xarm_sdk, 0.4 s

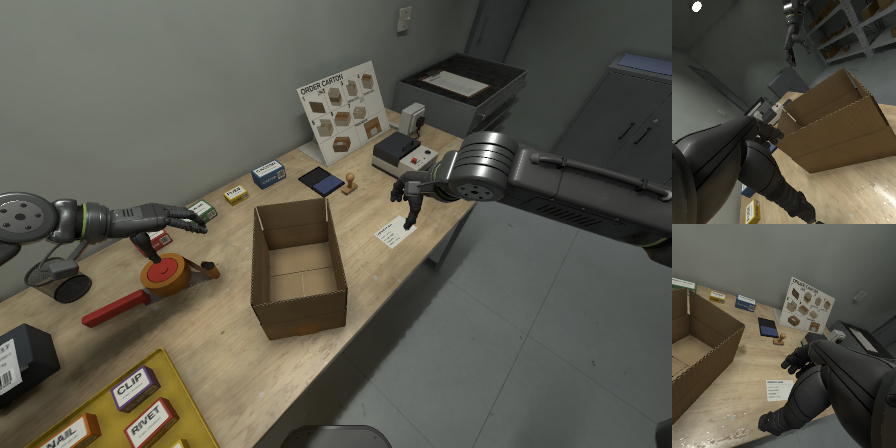R 498 -130 1161, -2 18 -98, 99 14 0, 63, tips 12 1 104, 18 77 105, 4 78 105, -10 78 102, -24 79 90. L 438 302 1131, 15 -21 -97, -56 79 -26, 81, tips 13 10 103, 18 -89 104, 3 -90 105, -10 -90 102, -23 -88 86. Base. Head 0 49. Camera 132 1 1538, 66 0 -75, 0 -100 0
right.set_servo_cartesian([498.4, -129.6, 1161.2, 179.9, -10.3, 98.0])
right.set_gripper_position(667)
right.move_thumb(12.3, 1.5, 104.3)
right.move_index(17.7, 77.2, 105.4)
right.move_middle(3.6, 77.6, 105.1)
right.move_ring(-10.2, 77.6, 101.9)
right.move_little(-23.5, 78.5, 90.5)
left.set_servo_cartesian([438.5, 301.5, 1131.5, -164.9, 0.0, -144.9])
left.set_gripper_position(850)
left.move_thumb(12.5, 10.3, 103.3)
left.move_index(17.8, -89.0, 104.3)
left.move_middle(3.4, -89.8, 105.1)
left.move_ring(-10.2, -90.4, 101.7)
left.move_little(-23.3, -87.9, 85.6)
base.move(0.0, 0.0, 0.0)
head.move(0.0, 48.6)

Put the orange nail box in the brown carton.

right.set_servo_cartesian([499.5, -131.2, 1160.5, 179.9, -10.3, 98.0])
right.set_gripper_position(664)
right.move_thumb(12.4, 1.2, 104.3)
right.move_index(17.7, 76.5, 105.4)
right.move_middle(3.6, 77.4, 105.1)
right.move_ring(-10.2, 77.4, 102.0)
right.move_little(-23.5, 78.4, 90.7)
left.set_servo_cartesian([439.9, 300.0, 1131.4, -164.9, 0.0, -144.9])
left.move_thumb(12.5, 10.4, 103.4)
left.move_index(17.8, -89.2, 104.5)
left.move_middle(3.5, -90.2, 105.1)
left.move_ring(-10.2, -89.7, 102.7)
left.move_little(-23.7, -88.0, 85.9)
base.move(-4.6, 3.6, 1.0)
head.move(-0.1, 48.6)
